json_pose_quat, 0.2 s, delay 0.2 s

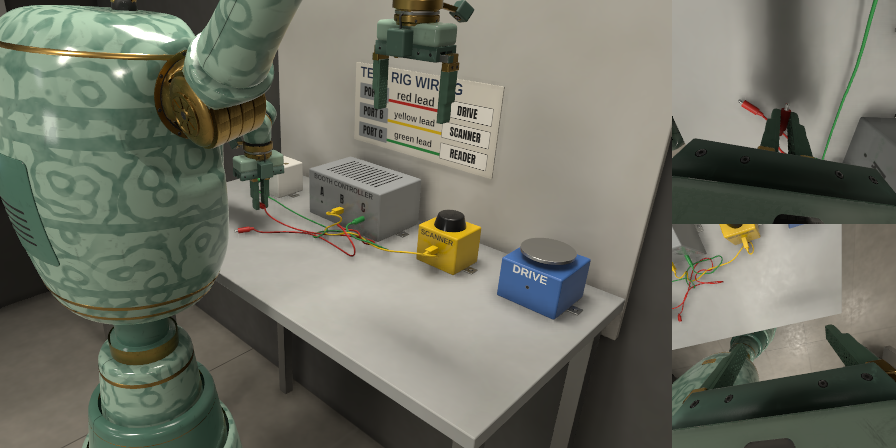R 308 -362 391, 0 0 -100, 0 -100 0, 110. L 387 140 59, 0 0 -100, 98 -19 0, 12. Base. Camera -356 -888 584, 63 65 -42, 72 -69 1
{"right": {"position": [0.308, -0.362, 0.391], "rotation": [0.000, -1.000, -0.001, 0.000], "gripper": 0.110}, "left": {"position": [0.387, 0.140, 0.059], "rotation": [0.002, -0.771, -0.637, 0.001], "gripper": 0.012}, "base": [0.000, 0.000, 0.000]}

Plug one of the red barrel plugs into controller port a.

{"left": {"position": [0.430, 0.098, 0.067], "rotation": [0.003, -0.953, -0.303, 0.000], "gripper": 0.000}}
